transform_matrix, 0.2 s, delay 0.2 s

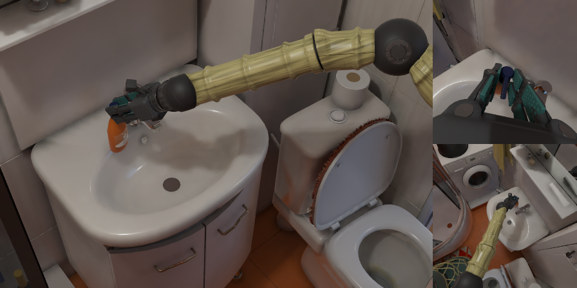R 996 306 170, 71 34 -62, 44 -90 0, 24. Camera 42 816 1317, 48 -42 -77, -64 -77 3
matrix: 0.556 0.438 0.706 0.996 0.271 -0.899 0.345 0.306 0.786 -0.001 -0.618 0.170; gripper: 0.024

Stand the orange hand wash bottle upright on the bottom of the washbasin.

matrix: 0.556 0.451 0.698 0.917 0.287 -0.893 0.348 0.277 0.780 0.007 -0.625 0.125; gripper: 0.000
